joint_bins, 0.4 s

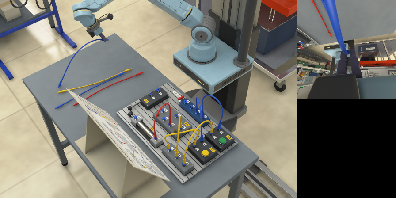R joints 53 50 61 71 -79 130 -40, 534 -216 201, -38 15 -92, -9 -99 -12, 9. Torso joints 455. Base. Camera 1201 1160 1398, -37 -56 -74, -80 60 -5

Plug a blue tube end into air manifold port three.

163 120 180 155 178 80 181 0 128 128 128 128
